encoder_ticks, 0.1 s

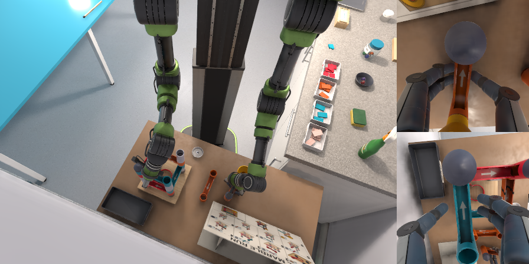R joints -2 -10 116 -23 -75 -162, 436 -276 1048, -11 -18 -98, -94 35 4, 49, tips 0 -34 145, 12 32 146, -12 32 146. L joints -10 6 62 33 -87 57, 424 107 827, 3 4 -100, -58 -82 -5, 21, tips 0 19 144, 12 -19 146, -12 -19 146. Torso joints 843. Base. Camera 736 -95 2065, -45 1 -89, -3 100 3
2026,1940,3368,1782,1196,200,49,0,-34,145,12,32,146,-12,32,146,1938,2120,2751,2426,1062,2694,21,0,19,144,12,-19,146,-12,-19,146,843,0,0,2048

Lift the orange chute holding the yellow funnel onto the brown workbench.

2028,1942,3365,1789,1195,199,38,0,-26,145,12,24,146,-12,24,146,1939,2120,2748,2427,1063,2693,6,0,11,142,12,-13,144,-12,-13,144,843,0,0,2048
